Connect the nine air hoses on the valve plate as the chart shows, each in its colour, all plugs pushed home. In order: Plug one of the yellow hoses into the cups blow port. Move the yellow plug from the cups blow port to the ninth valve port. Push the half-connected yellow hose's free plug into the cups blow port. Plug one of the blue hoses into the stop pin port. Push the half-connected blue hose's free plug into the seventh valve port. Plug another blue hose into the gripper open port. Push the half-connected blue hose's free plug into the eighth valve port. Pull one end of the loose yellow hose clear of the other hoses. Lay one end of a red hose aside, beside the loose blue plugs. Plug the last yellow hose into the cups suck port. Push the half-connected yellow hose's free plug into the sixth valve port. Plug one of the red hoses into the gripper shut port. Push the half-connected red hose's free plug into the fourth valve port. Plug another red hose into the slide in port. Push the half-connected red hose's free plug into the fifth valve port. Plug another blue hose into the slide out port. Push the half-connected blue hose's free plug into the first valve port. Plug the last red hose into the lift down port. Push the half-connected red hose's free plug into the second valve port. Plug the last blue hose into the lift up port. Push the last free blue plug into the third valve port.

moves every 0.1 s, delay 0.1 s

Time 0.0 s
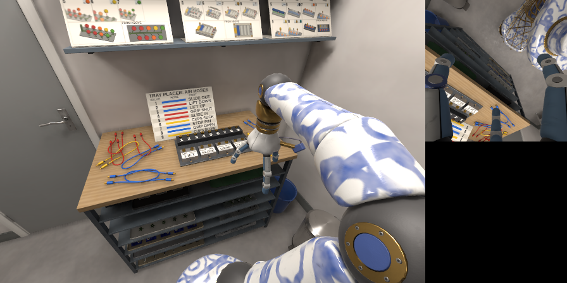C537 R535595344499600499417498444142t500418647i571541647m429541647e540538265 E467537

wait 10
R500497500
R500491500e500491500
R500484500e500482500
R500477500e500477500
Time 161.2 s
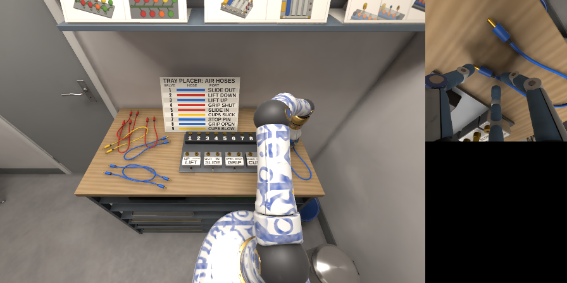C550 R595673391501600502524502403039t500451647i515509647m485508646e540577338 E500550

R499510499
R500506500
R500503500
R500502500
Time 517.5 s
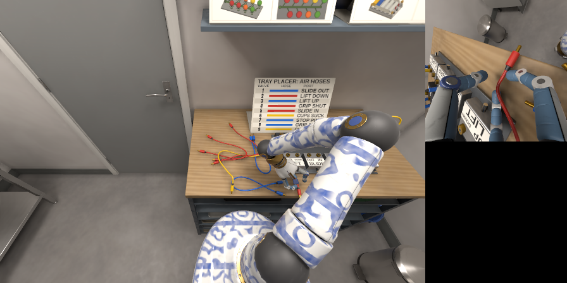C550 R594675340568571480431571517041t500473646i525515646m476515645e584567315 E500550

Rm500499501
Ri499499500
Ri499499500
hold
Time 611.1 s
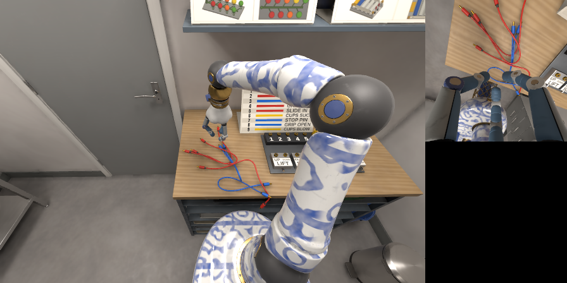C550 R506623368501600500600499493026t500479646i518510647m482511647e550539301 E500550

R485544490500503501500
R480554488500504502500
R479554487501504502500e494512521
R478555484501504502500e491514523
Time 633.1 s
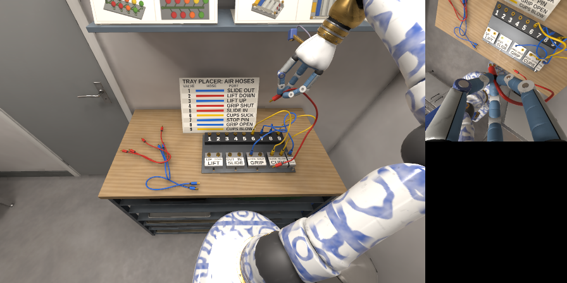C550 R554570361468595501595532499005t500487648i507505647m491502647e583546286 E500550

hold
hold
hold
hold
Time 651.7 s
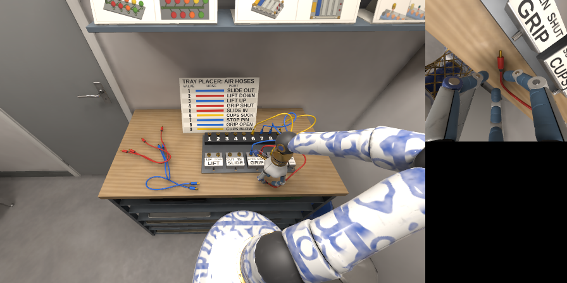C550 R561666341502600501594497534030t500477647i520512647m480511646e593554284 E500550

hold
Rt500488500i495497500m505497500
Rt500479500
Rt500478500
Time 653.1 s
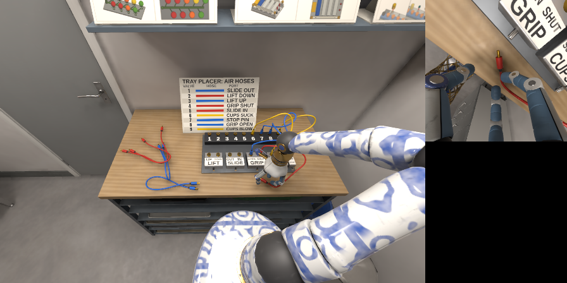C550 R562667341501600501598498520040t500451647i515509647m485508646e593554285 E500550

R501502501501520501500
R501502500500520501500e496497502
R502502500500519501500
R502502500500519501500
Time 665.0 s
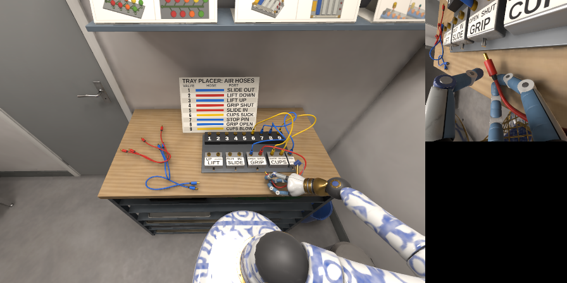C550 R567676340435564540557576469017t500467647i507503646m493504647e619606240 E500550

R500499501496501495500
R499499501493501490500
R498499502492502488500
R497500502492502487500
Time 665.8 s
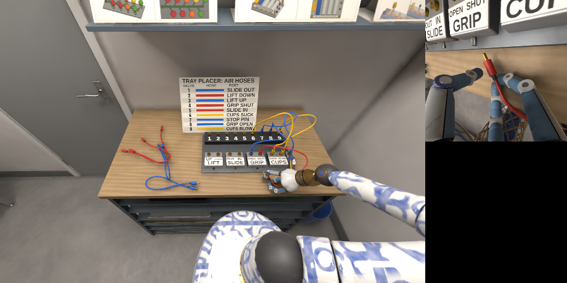C550 R566676341457585529573552455018t500466647i508503646m493504647e613576259 E500550

hold
hold
hold
hold
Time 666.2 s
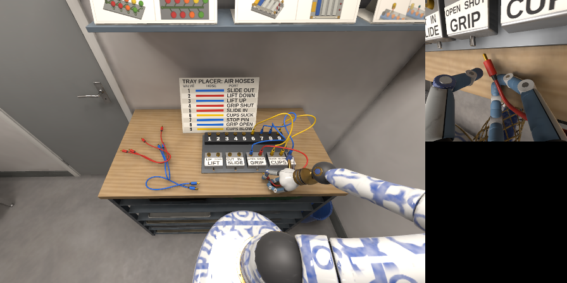C550 R566677341458586528573551455018t500466647i508503646m493504647e613576259 E500550

hold
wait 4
R501499500502506501500
R501498500503512503500
R501498499504514504500
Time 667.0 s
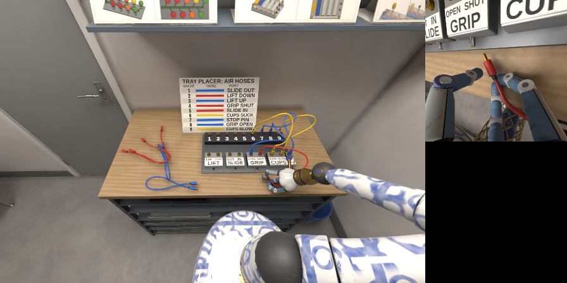C550 R567676341458585532570553451018t500466647i508503646m493504647e612575257 E500550

R501499499504513504500
R502499499504513504500
R502498499505513504500
R501497499505513505500
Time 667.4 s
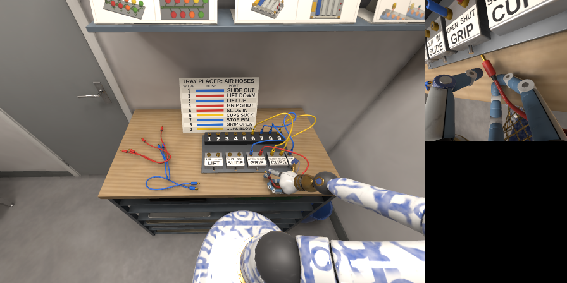C550 R567676340461580545556559442018t500466647i507503646m493504647e611572254 E500550

R501497499504512505500
R501498499503507503500
hold
hold
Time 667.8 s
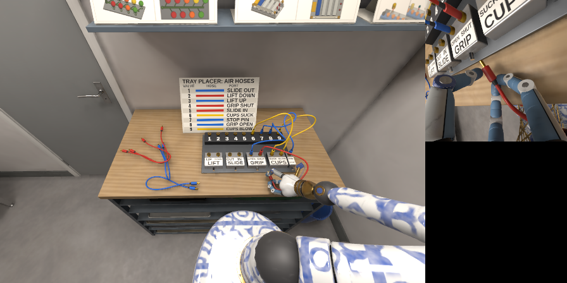C550 R568675340464576554545565439018t500466647i508503646m493504647e610571251 E500550

hold
R498501500496497496500
R498502500491493491500
R497502501489491489500
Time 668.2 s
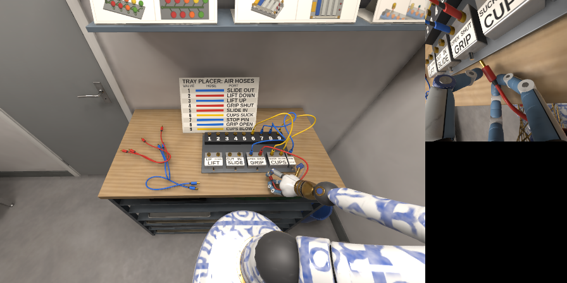C550 R567675340465579550549561438018t500466647i508503646m493504647e607565258 E500550

R498502501489491489500
R498501500489491489500e481479534
R497501501489490490500
R498502501488490491500
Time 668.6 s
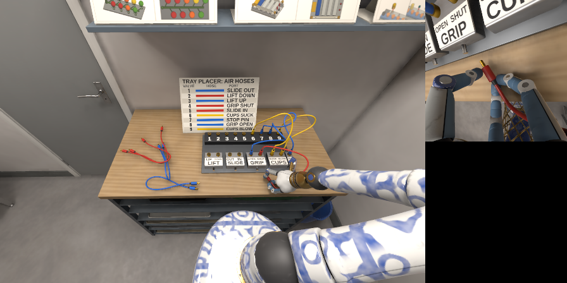C550 R567676340473591532566542437018t500466647i508503646m493504647e600557272 E500550

R499502501489491491500
R499501501493495494500
R499500500497498498500
hold
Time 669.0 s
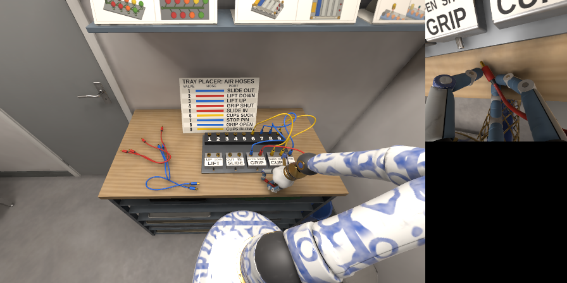C550 R566677340480596518576527440018t500466647i508503646m493504647e596555279 E500550

hold
hold
R501500500 B500501500
R503500500 B500503500
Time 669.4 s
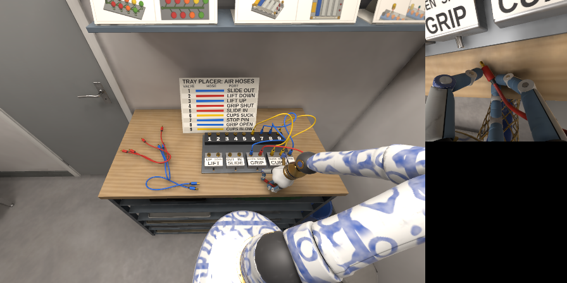C550 R566677340479596517576527441018t500466647i508503646m493504647e596555279 E500550

R505500500 B500504500
R506499500 B500506500
R509499500 B500508500
R510500500 B500510500
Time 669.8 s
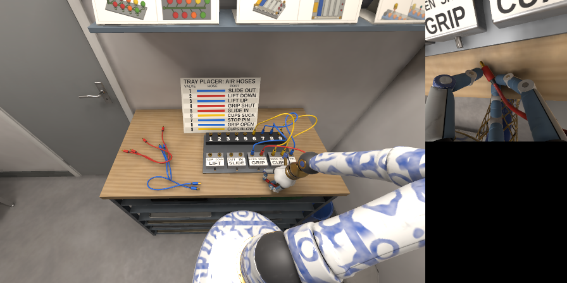C550 R569677340479596517576527441018t500466647i508503646m493504647e597556277 E500550

R511500500 B500511500
R512500500 B500512500
R514500500 B500513500
R515500500 B500515500
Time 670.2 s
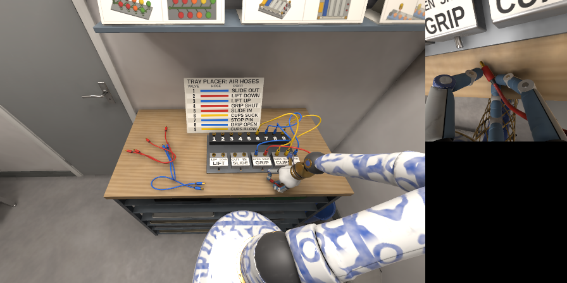C550 R574677340479596517576527441018t500466647i508503646m493504647e600558275 E500550

R516499500 B500516500
R516499500 B500516500
R517500500 B500516500
R518500500 B500517500
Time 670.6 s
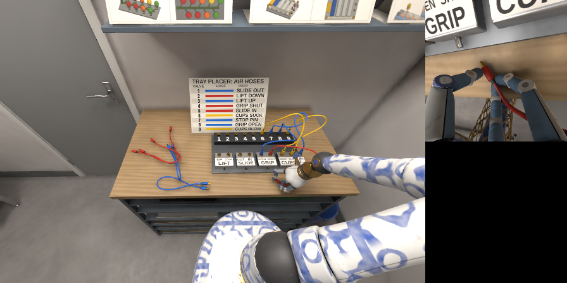C550 R581677340479596517576527441018t500466647i508503646m493504647e602560271 E500550

R517500500 B500517500
R516500500 B500517500
R516500500e506507492 B500516500
R516500500e506508492 B500515500
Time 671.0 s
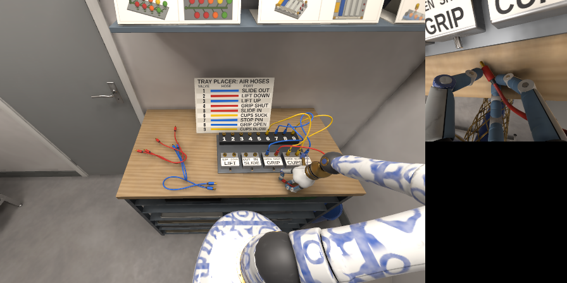C550 R588677340479596517576527441018t500466647i508503646m493504647e605563268 E500550

R516500500e505506493 B500515500
R514500500e504505495 B500514500
R512499500 B500513500
R511500500 B500511500
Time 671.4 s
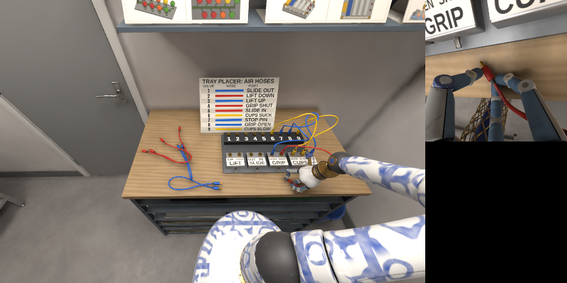C550 R594677340479596517576527441018t500466647i508503646m493504647e607566265 E500550

R510500500 B500510500
R508500500 B500508500
R506499500 B501507500
R505500500 B500505500
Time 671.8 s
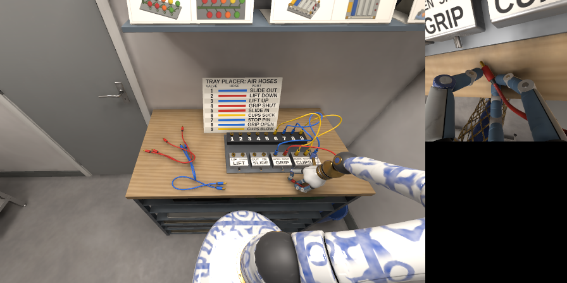C550 R598677340479596517576527441018t500466647i508503646m493504647e608567265 E500550

R503500500
hold
R501500500
R500500501
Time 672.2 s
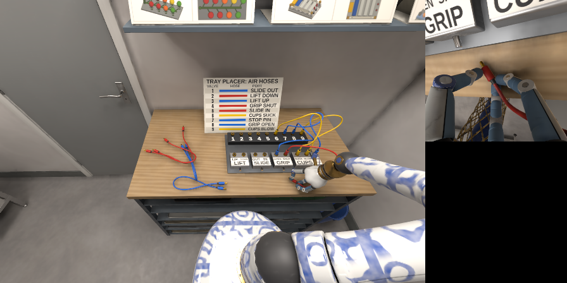C550 R599677340479596517576527441018t500466647i508503646m493504647e608567264 E500550

hold
hold
hold
R500499500503502503500
R500498499506503506500
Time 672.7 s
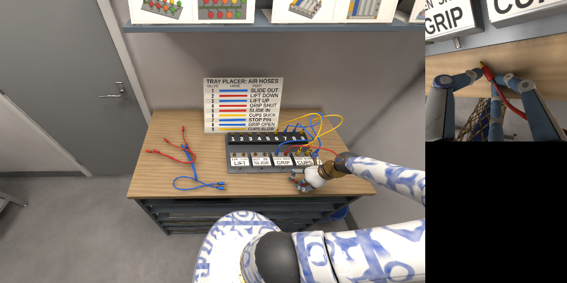C550 R599677340479596518575528440018t500466647i508503646m493504647e608567263 E500550

R501498498507504507500
R501499498506504507500
R501500499505507505500
R501500499503510503500
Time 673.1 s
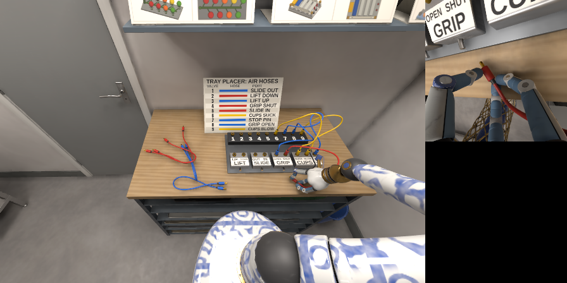C550 R599676340471592528569540439018t500466647i508503646m493504647e611572255 E500550

R500500499502512502500
R500500499502511502500
R501500500501507501500
hold
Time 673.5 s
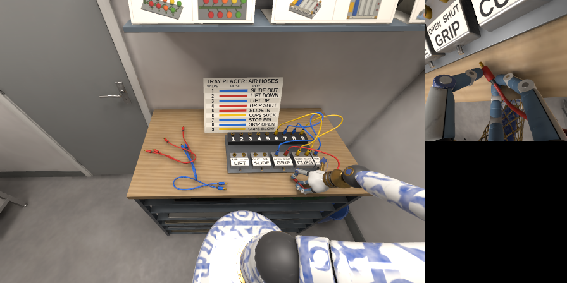C550 R599677339473590535557544431018t500466647i508503646m493504647e609570254 E500550

hold
hold
Rt500489500
hold
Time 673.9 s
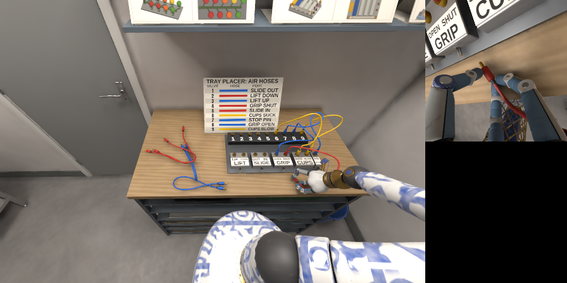C550 R599677339474590535556544430018t500466647i508503646m493504647e609570254 E500550

hold
hold
hold
hold
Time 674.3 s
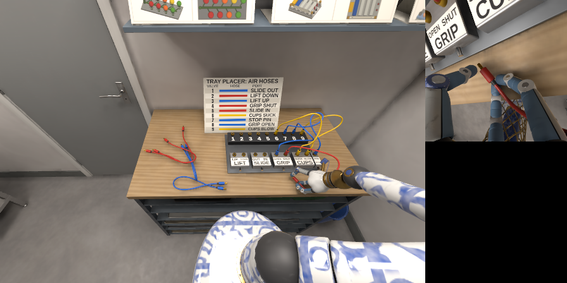C550 R599677339474590535556544430025t500455647i508503646m493504647e609570254 E500550

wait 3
R500499499508500500500
R500498499516501499500e504517465
R500497497519501499500
R499497498519501499500
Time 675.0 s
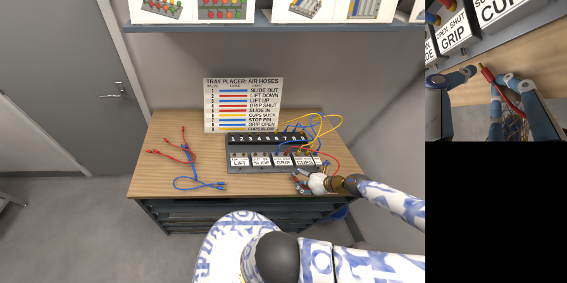C550 R599676339475583550557555438025t500455647i508503646m493504647e610575243 E500550

R499498499519501499500
R500498499520501499500
R500500498519500500500
R500501498518500500500
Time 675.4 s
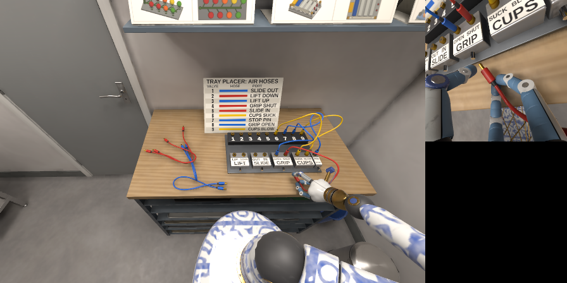C550 R599675339476566571557569455025t500455647i508503646m493504647e610592225 E500550

R500500499512501499500
hold
hold
hold
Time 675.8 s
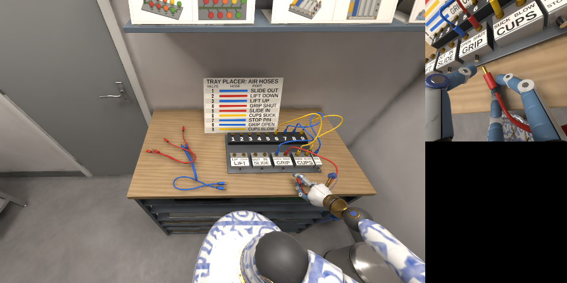C550 R599675339478559578557572462025t500455647i508503646m493504647e609600218 E500550

hold
hold
hold
Rt500510500i503502501m497502500
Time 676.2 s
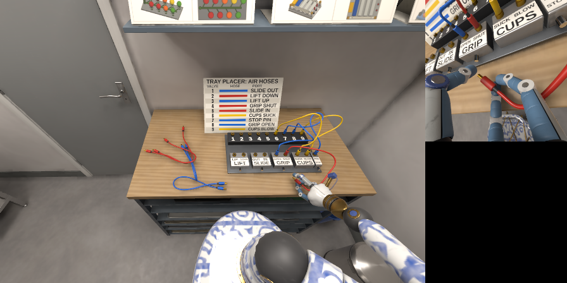C550 R599675339478559578557573462025t500455647i508503646m493504647e609600218 E500550

Rt500509501
Rt500509500i502502500
Rt500509500
Rt500510500
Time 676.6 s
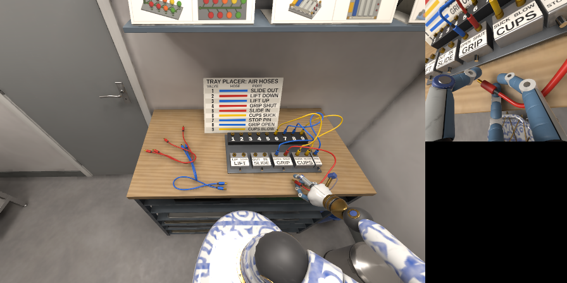C550 R599675339478559578557573462022t500466647i510505647m490506647e609600218 E500550

Rt500508500
hold
hold
hold
R500502501t500502499i511507500m490506499
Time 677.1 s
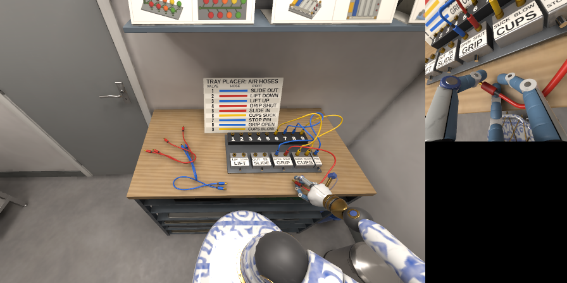C550 R599675339478559578557573462017t500474647i510505646m490506647e609600218 E500550

R499503500t500498499i514509500m486508499
R497502498t500498500m487507500
R495501495m490506501
R496501496m490507502
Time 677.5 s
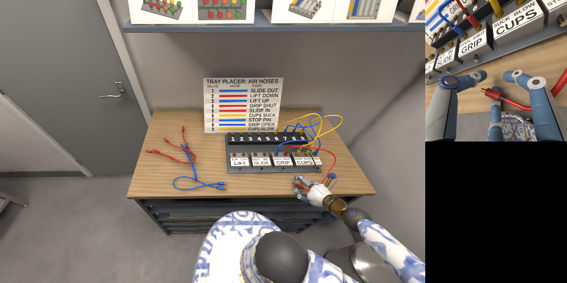C550 R599675339478559578557573462032t500472646i522513646m483509645e608600218 E500550

Rm490508502
Rm489509503
Ri501500500m488510503
Rt500502500i500499500m492507503
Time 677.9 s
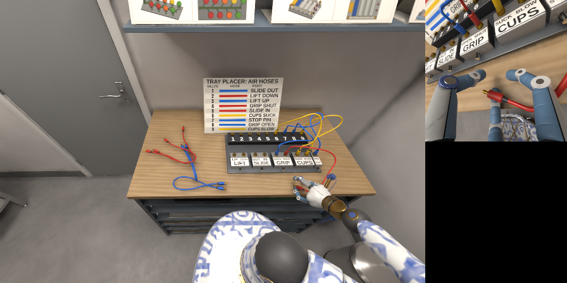C550 R598675338478559578557573462035t500472647i524514646m481509645e608600218 E500550

R499491497499499499500t500503499i498499499m498503501
R500476494496497498500t500512496i486492494m511496496e492479495
R502470495492494496500t500523489i472484484m528485484
R505476498487491494500t500530483i465479474m537479472
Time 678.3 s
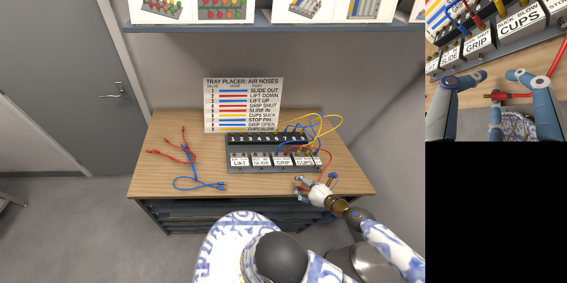C550 R598669336477562575560570460024t500479645i517510644m483510644e606591218 E500550

R507483501485489492500t500493504i508505505m491505505
R506486502485487493500
R506488502484487494500
R508489502484487494500t500493502
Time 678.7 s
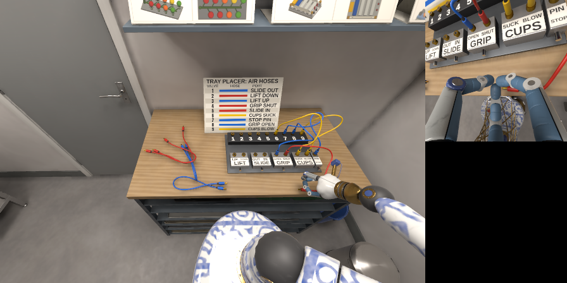C550 R600662336473579555573554458021t500480646i515509644m485509645e607577230 E500550

R508490502485486494500t500499499e505486531
R508490501486484494500t500500499
R508492501487483494500t500499500
R509493501489483494500
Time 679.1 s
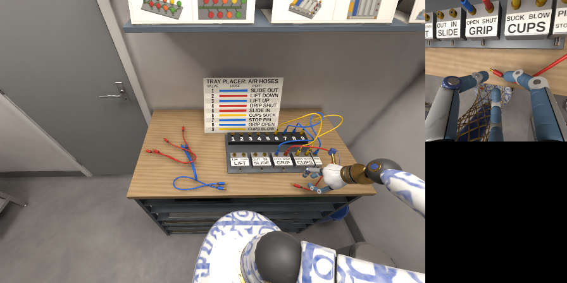C550 R604658337471591531585539465030t500477646i520512646m480512647e608572243 E500550

R510493500490482494500
R510493498492481495500e504500522
R510494498494480495500e504503518
R511495498496479494500e503502515
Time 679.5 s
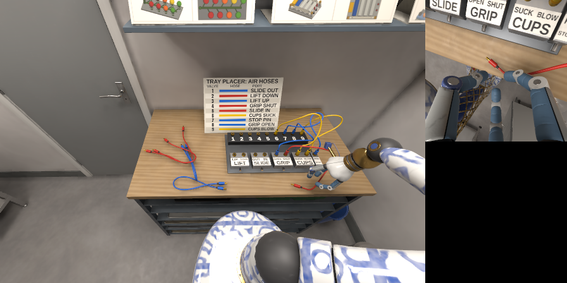C550 R607655336473596512595528486031t500476647i520512646m480512647e610571252 E500550

R511496498497479494500e502501512
R511497497498479494500e502502510
R512497497499478495500e502503508
R513497497499478495500e502502507
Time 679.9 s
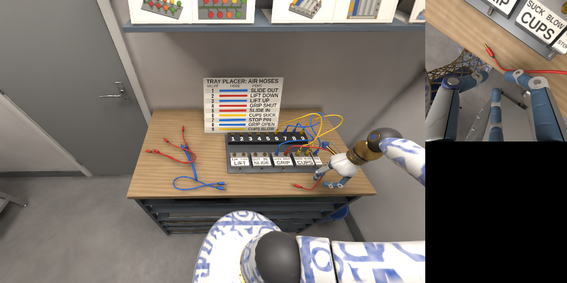C550 R612653335479598501597520515031t500476647i520512646m480512647e611572256 E500550

R510498498499481496500e502502506
R507499498499486497500e501501505
R504499498499492498500e500501503
R502500499499497499500
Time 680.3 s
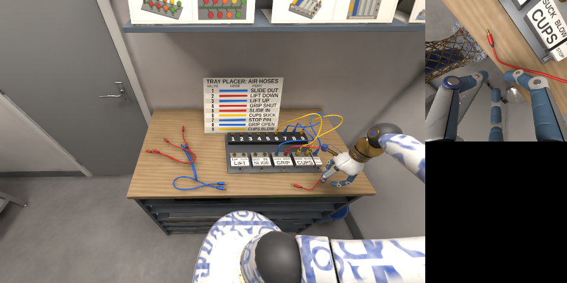C550 R615653334485599495591516538031t500476647i520512646m480512647e611573258 E500550

hold
R500500500
Rt500496500i498498500m502499500
Rt500486500
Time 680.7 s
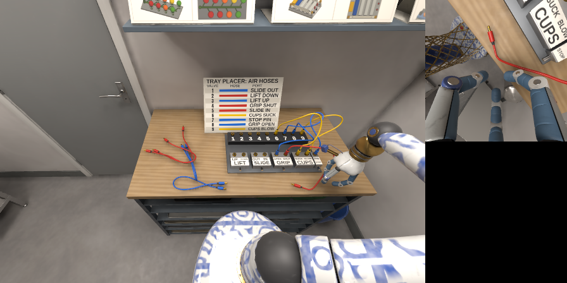C550 R616652334485599494590516540031t500476647i520512646m480512647e611573258 E500550

Rt500487500
hold
hold
hold
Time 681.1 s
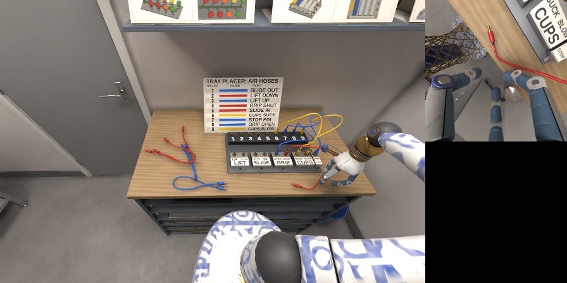C550 R616652334485599494590516539037t500462647i518510646m482511647e611573258 E500550

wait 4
R503504505497494503500
R506509510495488507500
R508512515494486509500
R507512515493486509500
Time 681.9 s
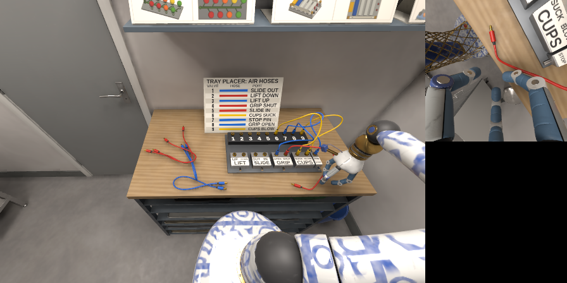C550 R617655336479597488584524548037t500462647i518510646m482511647e614579266 E500550

R506513514493486509500
R506515512494486509500
R505521509496489507500e504528525
R502524506498493505500
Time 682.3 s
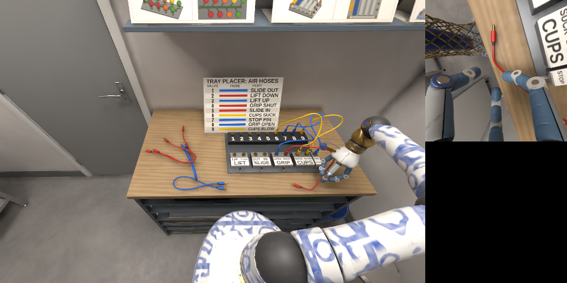C550 R619661341470592474569539561037t500462647i518510646m482511647e616590280 E500550

R501517503499497502500
R500506501
hold
hold
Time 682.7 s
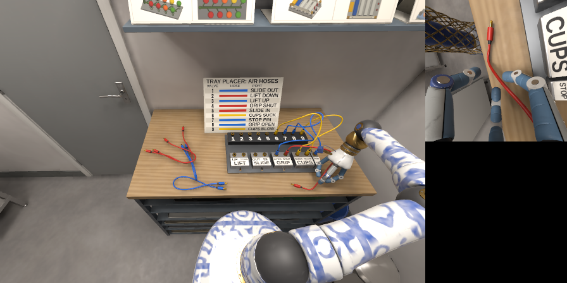C550 R620667343468591472565542563037t500462647i518510646m482511647e617594283 E500550

R500506501497498503500
R499511501495496505500
R499514502496497504500
R500513501
